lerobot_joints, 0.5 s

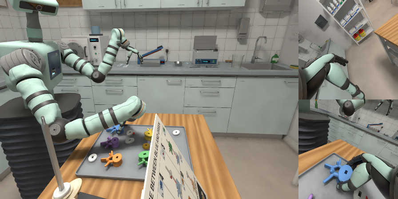R joints 28 35 -3 85 135 -138 5, 409 -263 872, -41 8 -91, 20 98 0, 45, tips 13 8 105, 18 65 106, 3 65 105. L joints 65 -15 25 108 42 -159 54, 535 167 1108, 0 0 -100, -100 0 0, 81, tips 13 10 103, 18 -89 104, 3 -90 105. Torso joints 271. Base. Camera 417 -988 1305, 17 91 -37, 98 -19 -1
{"right_j1.pos": 28.3, "right_j2.pos": 35.2, "right_j3.pos": -3.1, "right_j4.pos": 85.3, "right_j5.pos": 134.7, "right_j6.pos": -138.0, "right_j7.pos": 4.5, "right_grip.pos": 55, "right_thumb_x.pos": 12.6, "right_thumb_y.pos": 7.9, "right_thumb_z.pos": 104.8, "right_index_x.pos": 18.5, "right_index_y.pos": 65.4, "right_index_z.pos": 105.5, "right_middle_x.pos": 3.1, "right_middle_y.pos": 65.1, "right_middle_z.pos": 105.3, "left_j1.pos": 64.8, "left_j2.pos": -15.1, "left_j3.pos": 25.2, "left_j4.pos": 108.0, "left_j5.pos": 41.7, "left_j6.pos": -159.4, "left_j7.pos": 53.8, "left_grip.pos": 100, "left_thumb_x.pos": 12.8, "left_thumb_y.pos": 10.3, "left_thumb_z.pos": 103.3, "left_index_x.pos": 17.8, "left_index_y.pos": -89.0, "left_index_z.pos": 104.3, "left_middle_x.pos": 3.4, "left_middle_y.pos": -89.5, "left_middle_z.pos": 105.3, "t1.pos": 270.6, "forward.pos": 0.0, "left.pos": 0.0, "turn_left.pos": 0.0}

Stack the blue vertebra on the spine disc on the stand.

{"right_j1.pos": 30.3, "right_j2.pos": 40.8, "right_j3.pos": -5.5, "right_j4.pos": 89.2, "right_j5.pos": 140.8, "right_j6.pos": -136.1, "right_j7.pos": 8.8, "right_grip.pos": 37, "right_thumb_x.pos": 13.3, "right_thumb_y.pos": 21.8, "right_thumb_z.pos": 103.7, "right_index_x.pos": 17.8, "right_index_y.pos": 56.8, "right_index_z.pos": 104.3, "right_middle_x.pos": 3.3, "right_middle_y.pos": 60.0, "right_middle_z.pos": 104.4, "left_j1.pos": 64.8, "left_j2.pos": -15.1, "left_j3.pos": 25.2, "left_j4.pos": 108.0, "left_j5.pos": 41.7, "left_j6.pos": -159.4, "left_j7.pos": 53.8, "left_grip.pos": 100, "left_thumb_x.pos": 12.8, "left_thumb_y.pos": 10.3, "left_thumb_z.pos": 103.3, "left_index_x.pos": 17.8, "left_index_y.pos": -89.0, "left_index_z.pos": 104.3, "left_middle_x.pos": 3.4, "left_middle_y.pos": -89.5, "left_middle_z.pos": 105.3, "t1.pos": 270.7, "forward.pos": 0.1, "left.pos": 0.1, "turn_left.pos": 0.0}
